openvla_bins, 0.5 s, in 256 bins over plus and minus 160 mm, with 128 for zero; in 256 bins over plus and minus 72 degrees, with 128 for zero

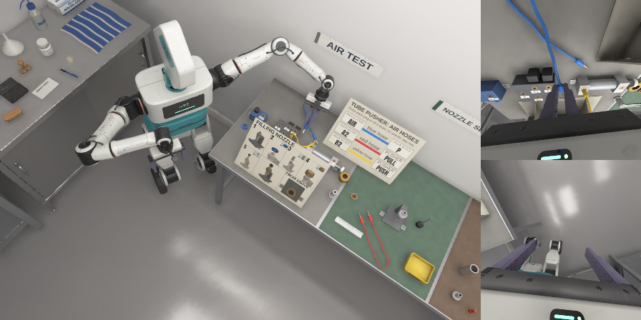R -329 17 1670, -8 44 90, -89 37 -26, 128. L 359 -189 1943, -30 76 57, 88 45 -15, 14. Base. Camera 2592, 8 -44 -90

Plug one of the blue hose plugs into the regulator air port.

128 128 128 128 128 128 255 123 113 113 138 163 169 0 128 128 128
